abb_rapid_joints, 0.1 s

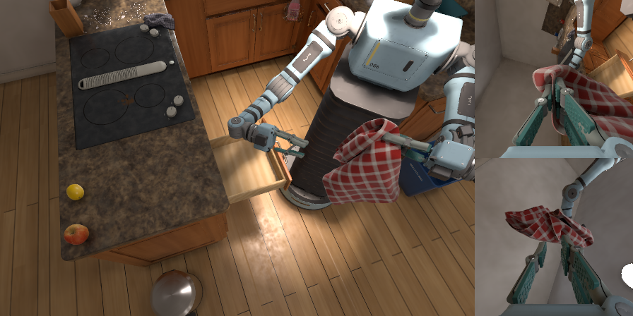R joints 44 22 52 120 -99 -28, 492 -159 1253, 4 98 22, -62 -14 77, 26. L joints 74 5 65 92 -108 68, 472 28 1426, -14 -96 -24, -31 27 -91, 3. Torso joints 503. Camera 923 -159 1970, -39 -20 -90, -45 89 0
T_ROB_R: MoveAbsJ [44.3,21.9,52.1,119.8,-98.7,-27.5], vmax, fine, tool0;
T_ROB_R: g_MoveTo 26.0;
T_ROB_L: MoveAbsJ [74.2,5.1,65.5,91.6,-108.1,68.2], vmax, fine, tool0;
T_ROB_L: g_MoveTo 3.4;
Set_torso [502.6];

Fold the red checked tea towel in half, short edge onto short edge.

T_ROB_R: MoveAbsJ [44.6,21.8,53.2,118.8,-98.4,-17.1], vmax, fine, tool0;
T_ROB_L: g_MoveTo 0.0;
